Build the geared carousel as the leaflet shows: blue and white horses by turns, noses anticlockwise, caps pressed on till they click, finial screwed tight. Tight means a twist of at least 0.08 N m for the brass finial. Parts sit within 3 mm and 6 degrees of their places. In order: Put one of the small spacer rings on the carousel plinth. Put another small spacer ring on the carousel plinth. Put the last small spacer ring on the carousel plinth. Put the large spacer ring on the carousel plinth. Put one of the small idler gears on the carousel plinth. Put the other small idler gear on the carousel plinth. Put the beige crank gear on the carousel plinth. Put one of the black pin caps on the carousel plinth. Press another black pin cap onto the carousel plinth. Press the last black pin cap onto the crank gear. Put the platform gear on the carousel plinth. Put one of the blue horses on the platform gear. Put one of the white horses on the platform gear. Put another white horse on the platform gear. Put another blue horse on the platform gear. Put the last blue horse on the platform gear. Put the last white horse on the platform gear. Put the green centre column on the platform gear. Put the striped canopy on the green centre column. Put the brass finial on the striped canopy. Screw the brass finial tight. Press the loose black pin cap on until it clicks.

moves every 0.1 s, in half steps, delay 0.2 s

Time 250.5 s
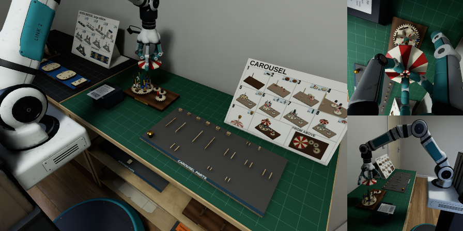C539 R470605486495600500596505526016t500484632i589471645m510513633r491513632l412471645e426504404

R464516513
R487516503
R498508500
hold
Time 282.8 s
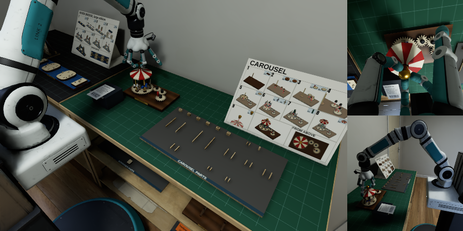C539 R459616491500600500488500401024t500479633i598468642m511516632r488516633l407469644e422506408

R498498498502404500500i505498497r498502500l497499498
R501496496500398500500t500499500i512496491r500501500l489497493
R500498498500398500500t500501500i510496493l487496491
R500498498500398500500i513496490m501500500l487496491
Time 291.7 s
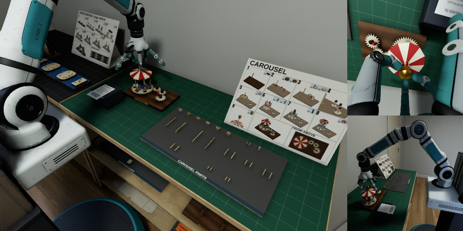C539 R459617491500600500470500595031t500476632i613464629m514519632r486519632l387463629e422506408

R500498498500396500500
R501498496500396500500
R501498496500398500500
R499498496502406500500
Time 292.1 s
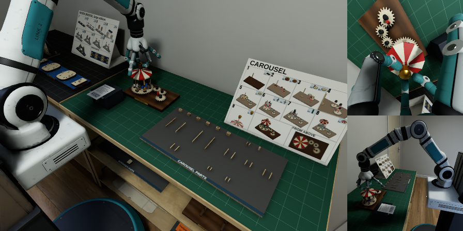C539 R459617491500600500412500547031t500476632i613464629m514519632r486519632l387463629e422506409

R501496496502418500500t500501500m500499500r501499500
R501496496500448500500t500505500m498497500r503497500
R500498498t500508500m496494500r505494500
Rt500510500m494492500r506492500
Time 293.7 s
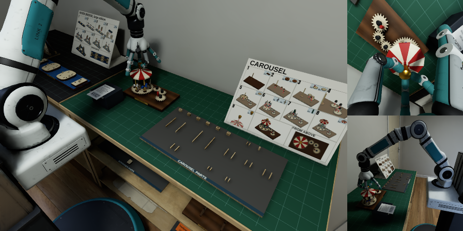C539 R458617491500600500438500578020t500482632i599468640m511515632r490515632l401468640e422506409

R500498498500608500500i495501503
R503498497500608500500i495501502l501500500
R503498497500606500500
R503498497500606500500
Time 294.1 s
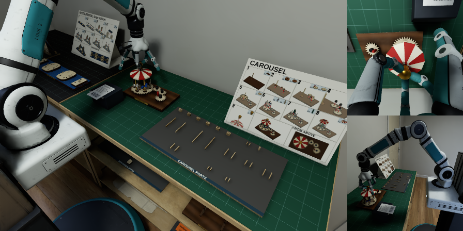C539 R458617491500600500513500599020t500482632i593470643m511515632r489515632l406470644e422506409

R501498496500606500500l502501501
R501498496502606500500
R501498496502606500500
R503498497500606500500l503501501
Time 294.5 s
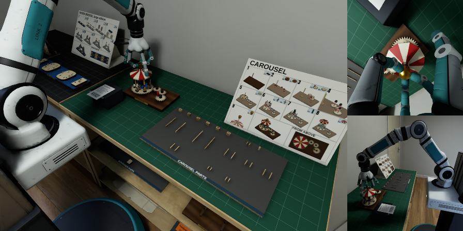C539 R459617491500600500580500560020t500482632i589471645m511514632r490515632l407470644e422506409

R503498497500606500500
R501496496500608500500
R501496496500608500500
R501498496500604500500
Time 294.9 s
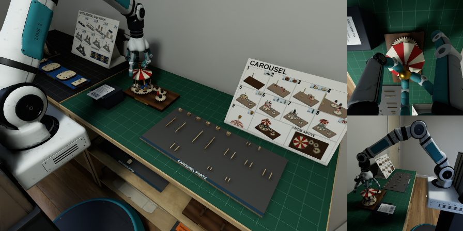C539 R459617491500600500599500485020t500482632i589471645m511514632r489515632l411471645e422506409

R501498496502588500500
R501498496502574500500
R501498496500568500500
R501498496500566500500
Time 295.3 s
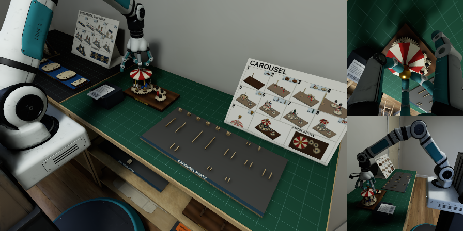C539 R458617491500600500565500424020t500482632i589471645m512514632r490515632l411471645e422506408

R503498497500564500500m493496495r501492495
R501498496500564500500
R499496496500566500500
R499496496500562500500m493498496
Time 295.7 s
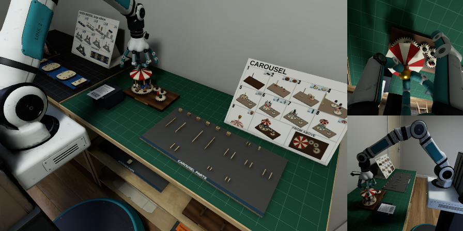C539 R459617491500600500522500402020t500481632i589471645m513512631r492516632l411471645e422506408

R499498496500540500500m493499497r499490496
hold
Rt500509494r497489495
hold
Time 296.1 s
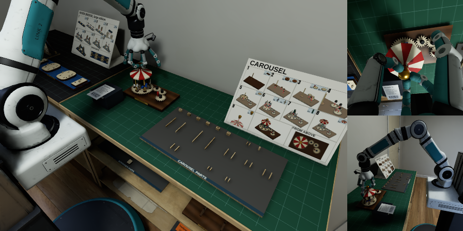C539 R459617491500600500486500401020t500481632i589471645m511513631r493517632l411471645e422506408

Rt500507495m496499498r501494496
Rt500502499m499499500r500497499
Rt500499500m500501500r502501500
Rr501501500
Rt500499500m500501500r500501500
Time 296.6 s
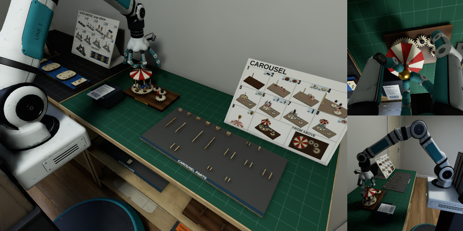C539 R459617491500600500486500401021t500480633i589471645m512513631r491517632l411471645e422506408

Rm500501500r499501500
R500494498t500497500i502500499m501503500r497503500l498499499
R500476498t500497499m502504499
R499454496t500497499
R497426487i509497495m501502500r498500500l490497495
R491408475i512496493m500501501r498499500l487496492
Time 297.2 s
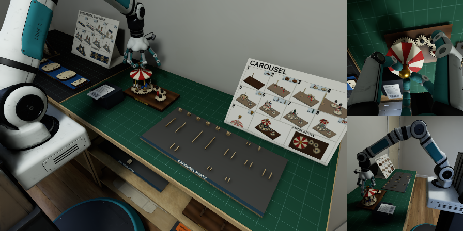C539 R459615491500600500486500401028t500477633i590471644m513516631r490520632l410471644e422506408

R481416449t500500501i517494489m500501502r497499501l487496492
R468436423i513495491l488496491
R462460412i510497492m500501501l490497492
R462480412i506498495r499500500l493497494
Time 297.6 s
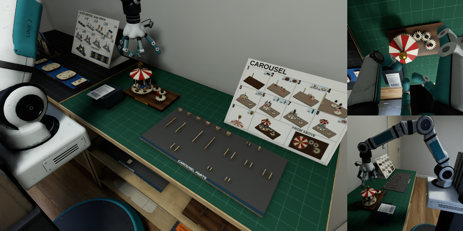C539 R456598486500600500486500401031t500476632i601467638m514518631r488520632l398467638e417498398

R470494430l495498496
R482498453
R491498477
R498498491
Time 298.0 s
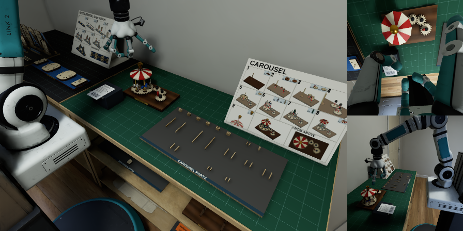C539 R449593468500600501486501401031t500476633i612464630m514519632r486519633l388463630e410490382

Rl499500499
hold
R503498497t500499500m501502500r499501500
R511490498500496500500t500495500m503505500r497504500
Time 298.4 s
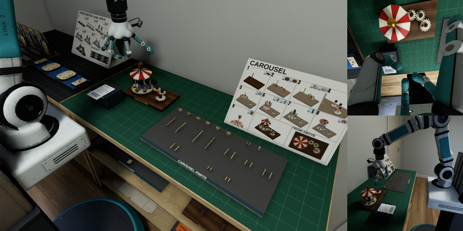C539 R447593466500600500486500401032t500476633i613463629m514519632r486519633l388463630e409490380

R520488502500488500500t500492501m505507501r495507501
R541506509500476500500t500489505m506509505r494509505
R560530517500466500500t500489508m507509509r493510508
R573552522500452500500t500489511m507509511r495507509
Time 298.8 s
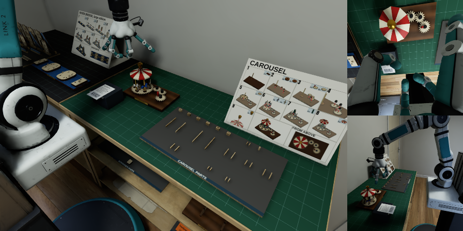C539 R449592466500600500490500400040t500472633i612463629m516523632r484522633l389464631e410490381

R579562522500440500500t500490509m506507508r493509509
R577566521498434500500t500490506m507509506r493510507
R573564520498432498500t500489502m507510503r492510504
R572562518500432498500t500489500m507511501r493510501
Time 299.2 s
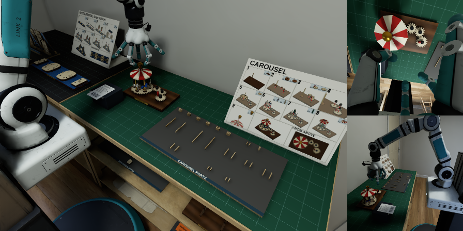C539 R464602471500600499525499403067t500458644i612463629m525534644r476533643l389464631e419495391

R574562518500432498500t500488500m507510501r493510500
R575568521500432498500t500488500m507510500r493510500
R575572521500436498500t500488500m507510500r493510500
R568572517501446496500t500488500m507510500r493510500
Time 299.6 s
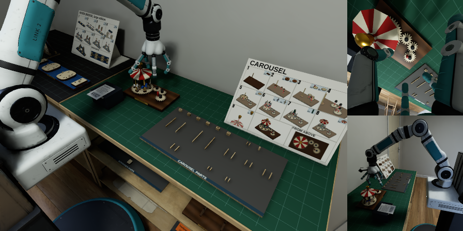C539 R480616476501600498569498428095t500444647i612463629m532545646r467545647l389464631e430505402

R554568514503458497500t500489500m507510500r493510500
R535554510502474498500t500489500m507509500r493509500
R516538503500488498500
R504518499
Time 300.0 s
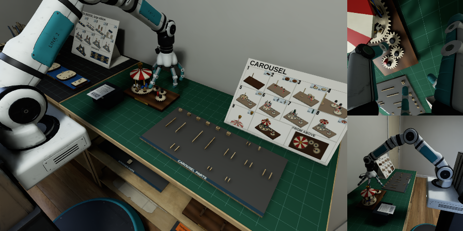C539 R495632480503600499592497461124t500430647i612463629m541557647r459557647l389464631e440517411

hold
R500496498502500500500
hold
hold
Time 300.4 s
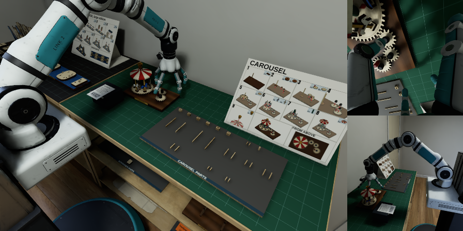C539 R497637481503600499594496466138t500423647i612463629m545562647r455562647l389464631e442521413

R500508498
R500518498
R500518500
R500512500
